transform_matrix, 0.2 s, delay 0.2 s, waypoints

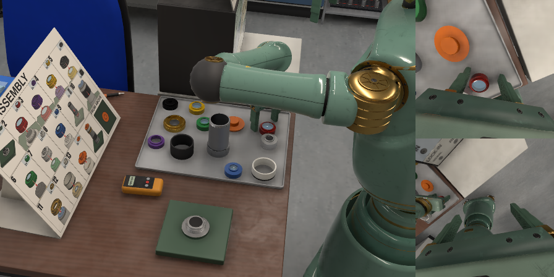R 380 -158 263, 0 0 -100, 0 -100 0, 110. L 405 76 18, 0 0 -100, -35 -94 0, 62. Base. Camera -87 1172 1032, 39 -63 -67, -84 -54 3
right matrix: 1.000 0.001 -0.002 0.380 0.001 -1.000 0.000 -0.158 -0.002 0.000 -1.000 0.263; gripper: 0.110
left matrix: 0.938 -0.345 0.000 0.405 -0.345 -0.938 0.002 0.076 -0.001 -0.002 -1.000 0.018; gripper: 0.062
base: 0.000 0.000 0.000

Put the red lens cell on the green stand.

right matrix: 1.000 0.001 -0.002 0.380 0.001 -1.000 -0.001 -0.158 -0.002 0.001 -1.000 0.263
left matrix: 0.941 -0.339 0.001 0.395 -0.339 -0.941 0.003 0.087 0.000 -0.003 -1.000 0.020
base: 0.000 0.000 -0.001
